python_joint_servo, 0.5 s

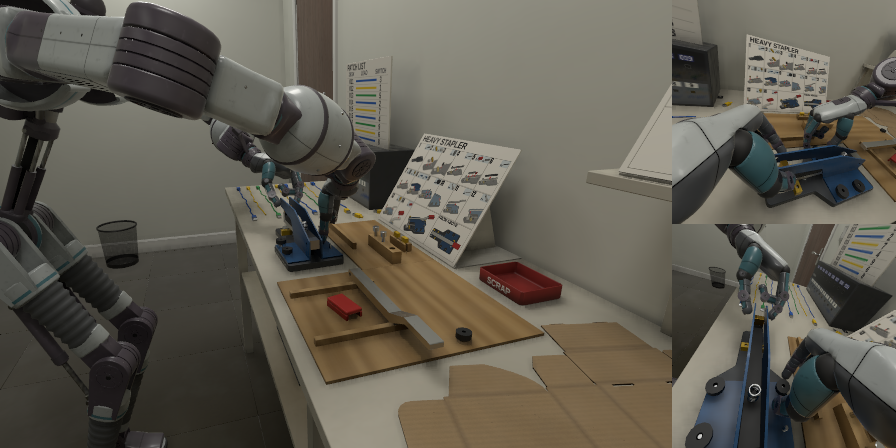R joints 108 49 -106 97 120 -47 -46, 647 -130 46, -21 4 -98, 18 98 0, 19, tips 21 31 154, 22 86 155, 9 55 89. L joints 84 54 -92 135 8 -54 128, 560 -3 103, 11 -69 -71, -99 -16 0, 17, tips 21 -32 153, 23 -84 154, 9 -55 93. Torso joints 466. Camera 534 -1143 385, 14 95 -30, 99 -14 0
right.servo_j([1.879, 0.851, -1.856, 1.691, 2.097, -0.812, -0.808])
right.gripper.move(0.019)
right.move_thumb(0.021, 0.031, 0.154)
right.move_index(0.022, 0.086, 0.155)
right.move_middle(0.009, 0.055, 0.089)
left.servo_j([1.468, 0.939, -1.608, 2.348, 0.134, -0.935, 2.235])
left.gripper.move(0.017)
left.move_thumb(0.021, -0.032, 0.153)
left.move_index(0.023, -0.084, 0.154)
left.move_middle(0.009, -0.055, 0.093)
torso.move(0.466)

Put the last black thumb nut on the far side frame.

right.servo_j([1.885, 0.854, -1.854, 1.697, 2.097, -0.817, -0.801])
right.move_thumb(0.021, 0.030, 0.154)
right.move_middle(0.008, 0.054, 0.093)
left.servo_j([1.468, 0.939, -1.608, 2.348, 0.133, -0.935, 2.235])
left.move_thumb(0.021, -0.031, 0.153)
